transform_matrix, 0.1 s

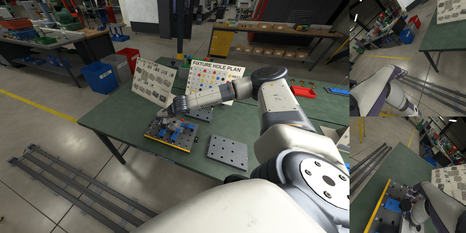R 542 -185 959, -1 0 -100, 88 47 0, 27, tips 13 25 124, 24 67 125, 5 67 125, -10 43 56, -22 42 51. L 412 463 1216, 0 0 -100, -100 0 0, 96, tips 15 12 123, 21 -106 124, 4 -106 125, -13 -107 122, -28 -104 102. Base. Head -28 47. Camera 121 -38 1500, 61 -32 -73, -47 -88 0
right matrix: -0.472 0.881 -0.007 0.542 0.881 0.472 0.005 -0.185 0.008 -0.004 -1.000 0.959; gripper: 0.027; thumb: 0.013 0.025 0.124; index: 0.024 0.067 0.125; middle: 0.005 0.067 0.125; ring: -0.010 0.043 0.056; little: -0.022 0.042 0.051
left matrix: 0.000 -1.000 0.000 0.412 -1.000 0.000 0.001 0.463 -0.001 0.000 -1.000 1.216; gripper: 0.096; thumb: 0.015 0.012 0.123; index: 0.021 -0.106 0.124; middle: 0.004 -0.106 0.125; ring: -0.013 -0.107 0.122; little: -0.028 -0.104 0.102
base: 0.000 0.000 0.000
head: -0.485 0.813

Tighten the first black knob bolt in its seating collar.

right matrix: -0.073 0.997 -0.010 0.543 0.997 0.073 0.001 -0.184 0.001 -0.010 -1.000 0.959; gripper: 0.012; thumb: 0.020 0.053 0.114; index: 0.022 0.054 0.121; middle: 0.005 0.054 0.120; ring: -0.011 0.042 0.056; little: -0.021 0.041 0.051
left matrix: -0.001 -1.000 0.000 0.412 -1.000 0.001 0.000 0.464 0.000 0.000 -1.000 1.216
